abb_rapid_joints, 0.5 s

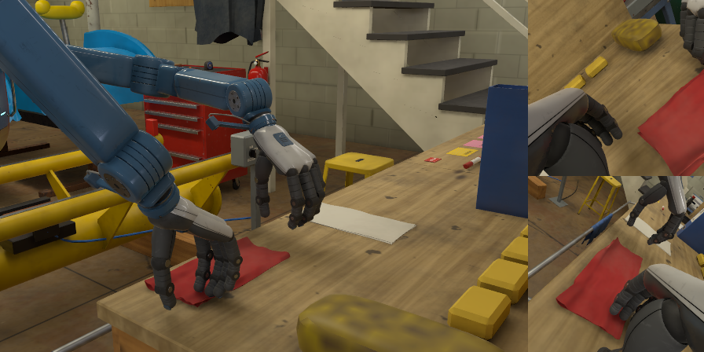R joints -41 130 -5 102 7 21 86, 638 -507 889, -5 -4 -100, 70 71 -6, 58, tips 22 28 176, 30 105 178, 5 109 180, -18 106 173, -39 109 155. L joints 79 0 -85 60 71 -52 10, 842 -259 928, 1 0 -100, -61 79 -1, 71, tips 21 -12 177, 30 -105 178, 6 -105 178, -17 -106 172, -39 -108 155. Torso joints 379. Camera 681 -1382 1345, 10 96 -28, 99 -11 -1
T_ROB_R: MoveAbsJ [-41.3,129.8,-5.0,102.0,6.6,20.9,86.2], vmax, fine, tool0;
T_ROB_R: g_MoveTo 58.3;
T_ROB_R: Set_thumb [21.6,27.7,176.3];
T_ROB_R: Set_index [29.9,105.3,177.7];
T_ROB_R: Set_middle [5.5,109.4,179.7];
T_ROB_R: Set_ring [-17.6,106.0,172.7];
T_ROB_R: Set_little [-39.2,108.7,155.2];
T_ROB_L: MoveAbsJ [79.0,-0.5,-84.6,60.2,71.2,-52.1,10.2], vmax, fine, tool0;
T_ROB_L: g_MoveTo 71.3;
T_ROB_L: Set_thumb [20.9,-12.4,176.8];
T_ROB_L: Set_index [29.5,-104.6,177.8];
T_ROB_L: Set_middle [5.7,-105.5,178.2];
T_ROB_L: Set_ring [-17.5,-106.0,172.4];
T_ROB_L: Set_little [-39.5,-108.4,154.9];
Set_torso [379.4];

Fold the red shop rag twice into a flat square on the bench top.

T_ROB_R: MoveAbsJ [-40.8,130.8,-4.2,101.7,7.3,21.4,87.0], vmax, fine, tool0;
T_ROB_R: g_MoveTo 57.1;
T_ROB_R: Set_thumb [21.8,27.6,176.3];
T_ROB_R: Set_middle [5.5,106.0,177.8];
T_ROB_R: Set_ring [-17.6,106.3,172.7];
T_ROB_R: Set_little [-38.6,108.8,155.2];
T_ROB_L: MoveAbsJ [77.3,3.4,-82.9,66.3,79.5,-49.8,-10.9], vmax, fine, tool0;
T_ROB_L: g_MoveTo 58.7;
T_ROB_L: Set_thumb [21.2,-24.0,175.9];
T_ROB_L: Set_index [29.5,-104.7,177.8];
T_ROB_L: Set_middle [5.7,-105.7,178.2];
T_ROB_L: Set_ring [-17.4,-106.2,172.3];
T_ROB_L: Set_little [-39.4,-108.7,154.9];
Set_torso [380.5];
